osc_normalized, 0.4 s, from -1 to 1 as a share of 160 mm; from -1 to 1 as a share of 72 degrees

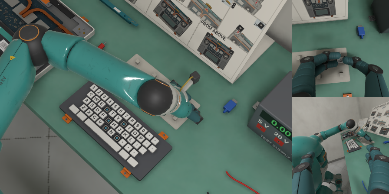R 347 -253 204, 3 99 -10, 95 -6 -31, 126, tips 0 -75 146, 12 74 147, -12 74 147. L 594 59 30, 56 -4 -83, -16 -99 -5, 6, tips 0 13 130, 12 -7 129, -12 -13 131. Base. Camera 72 -194 1083, 39 28 -88, 66 -75 5

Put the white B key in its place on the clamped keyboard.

[0.000, 0.000, 0.000, 0.000, 0.000, 0.000, -1.00, 0.000, 0.000, 0.000, 0.000, 0.000, 0.000, 0.000, 0.000, 0.000, -0.165, 0.091, 0.007, 0.111, 0.069, -0.185, 1.00, 0.000, 0.000, 0.000, 0.000, 0.000, 0.000, 0.000, -0.008, 0.005, 0.000, 0.000, 0.000]
